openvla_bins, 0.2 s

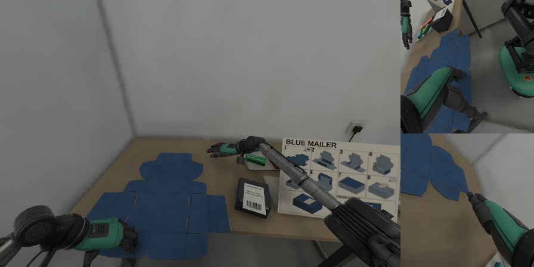R 126 147 703, -2 74 67, -82 -40 41, 28, tips 55 104 75, 27 143 97, 5 150 107, -17 145 97, -40 123 85. L -252 349 378, -17 89 43, -89 5 -45, 96, tips 15 10 124, 21 -104 125, 4 -104 125, -12 -104 122, -28 -101 104. Base. Camera 1290, 2 -87 -50

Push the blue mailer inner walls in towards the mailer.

123 140 139 128 126 127 73 128 128 128 128 128 128 128 128 128 128 128 128 128 128 128 131 138 138 128 125 126 255 128 128 128 128 128 128 128 128 128 128 128 128 128 128 127 128 128 128
